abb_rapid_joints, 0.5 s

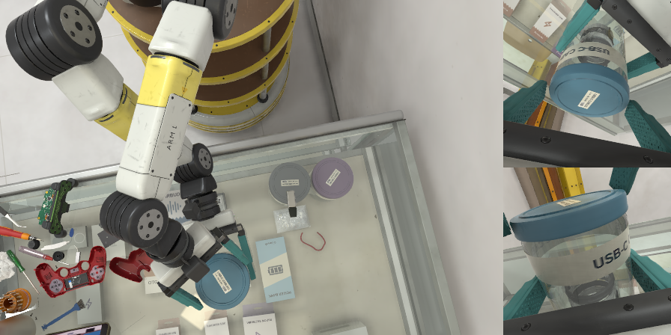R joints 11 54 20 104 1 -54 154, 849 -74 66, 98 10 -18, 11 -99 0, 101. L joints -33 62 -13 40 -31 66 68, 837 -80 157, 49 32 -81, -54 84 1, 110. Camera 767 5 974, -16 2 -99, 19 98 -1
T_ROB_R: MoveAbsJ [10.7,53.7,20.5,103.8,0.9,-54.4,153.6], vmax, fine, tool0;
T_ROB_R: g_MoveTo 100.8;
T_ROB_L: MoveAbsJ [-32.8,61.6,-12.6,40.3,-30.6,66.2,67.9], vmax, fine, tool0;
T_ROB_L: g_MoveTo 110.0;

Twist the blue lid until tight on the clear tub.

T_ROB_R: MoveAbsJ [10.7,53.9,20.5,103.8,0.6,-54.8,153.7], vmax, fine, tool0;
T_ROB_R: g_MoveTo 80.0;
T_ROB_L: MoveAbsJ [-32.6,63.7,-13.1,36.5,-30.3,68.6,69.1], vmax, fine, tool0;
T_ROB_L: g_MoveTo 78.5;
